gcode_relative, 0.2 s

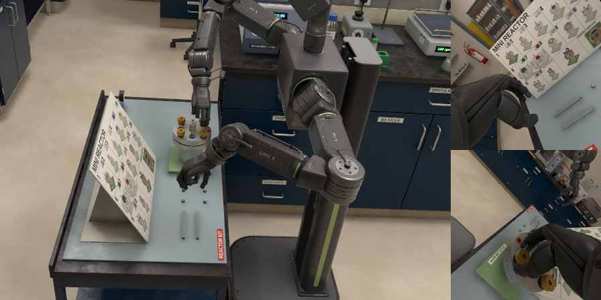R 375 -34 168, 2 -1 -100, -9 100 -2, 31, tips 13 17 105, 20 60 106, 5 61 105, -8 34 55, -18 33 49. L 409 370 207, 0 0 -100, -100 0 0, 33, tips 12 -17 104, 20 -62 106, 5 -62 105, -8 -34 55, -18 -33 50. Base. Camera 452 1534 1146, -8 -82 -57, -100 4 8

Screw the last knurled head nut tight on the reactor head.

T1 G91 G1 X-0.2 Y-0.4 Z-0.3 A-0.2 B0.1 C17.6 S25.4
T1 M100 (index) 0.0 -3.2 0.0
T1 M100 (middle) 0.0 -2.6 0.0
T2 G91 G1 X0.0 Y0.0 Z0.0 A0.0 B0.0 C0.0 S32.3
